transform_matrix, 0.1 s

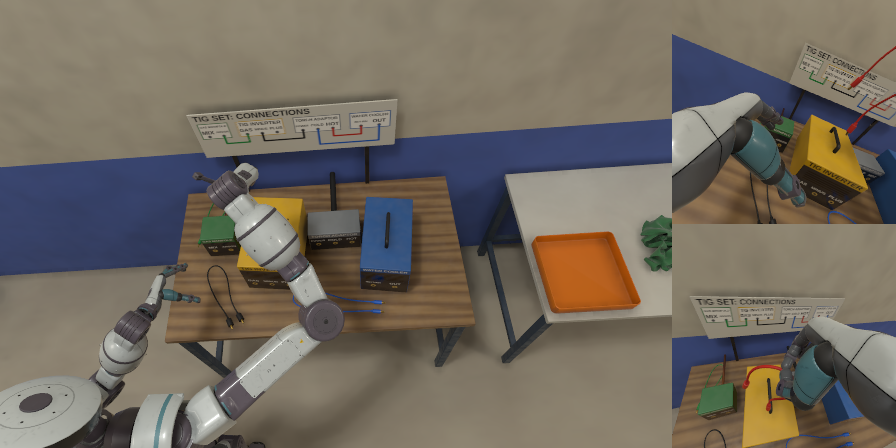R 730 -331 641, 17 31 -93, 86 -51 -2, 0, tips 25 48 133, 28 66 136, 9 56 78. L 531 -91 363, 39 -69 -61, -89 -46 -5, 119, tips 21 14 152, 30 -130 154, 6 -130 154. Base. Camera -118 -702 1807, 51 5 -86, -2 -100 -6
right matrix: 0.484 0.859 0.168 0.730 0.799 -0.512 0.314 -0.331 0.356 -0.018 -0.934 0.641; gripper: 0.000; thumb: 0.025 0.048 0.133; index: 0.028 0.066 0.136; middle: 0.009 0.056 0.078
left matrix: 0.244 -0.888 0.390 0.531 -0.558 -0.458 -0.692 -0.091 0.793 -0.049 -0.607 0.363; gripper: 0.119; thumb: 0.021 0.014 0.152; index: 0.030 -0.130 0.154; middle: 0.006 -0.130 0.154
base: 0.000 0.000 0.000

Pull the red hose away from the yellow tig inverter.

right matrix: 0.484 0.859 0.169 0.730 0.799 -0.512 0.316 -0.332 0.358 -0.017 -0.934 0.641; thumb: 0.027 0.067 0.122; index: 0.032 0.046 0.122; middle: 0.009 0.056 0.079
left matrix: 0.244 -0.888 0.390 0.531 -0.559 -0.458 -0.692 -0.092 0.793 -0.049 -0.608 0.363; thumb: 0.021 0.013 0.152
base: -0.011 -0.035 0.016
